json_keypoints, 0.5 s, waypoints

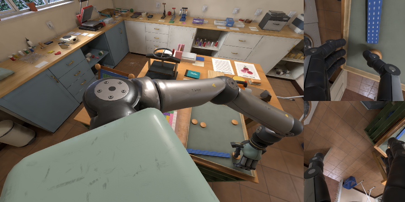R 391 -359 442, 0 0 -100, 0 100 0, 126, tips 0 -75 145, 23 74 147, 0 74 147, -23 74 147. L 559 -51 64, -20 -22 -95, 64 71 -30, 35, tips 0 27 145, 23 -26 147, 0 -26 147, -23 -26 147. Base. Head 64 52. Camera 86 66 727, 27 55 -79, 90 -44 0
{"right": {"points": [390.8, -359.7, 562.0, 390.5, -432.5, 441.9, 390.5, -286.4, 442.1], "thumb": [0.0, -75.3, 145.1], "index": [23.0, 73.6, 146.7], "middle": [0.0, 73.6, 146.7], "ring": [-23.0, 73.6, 146.7]}, "left": {"points": [582.9, -24.8, 178.7, 576.1, -31.7, 56.0, 541.0, -70.6, 72.4], "thumb": [0.0, 26.9, 145.3], "index": [23.0, -25.6, 146.6], "middle": [0.0, -25.7, 146.7], "ring": [-23.0, -26.0, 146.8]}, "base": [0.0, 0.0, 0.000], "head": [1.113, 0.906]}

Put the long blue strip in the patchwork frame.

{"right": {"points": [390.3, -358.5, 562.4, 390.2, -431.5, 442.3, 390.2, -285.4, 442.4]}, "left": {"points": [468.6, 47.7, 182.1, 480.7, 66.3, 61.3, 452.4, 21.4, 63.2], "thumb": [0.0, 26.7, 145.3], "index": [23.0, -24.6, 146.6], "middle": [0.0, -25.0, 146.6], "ring": [-23.0, -24.7, 146.8]}, "head": [1.112, 0.906]}
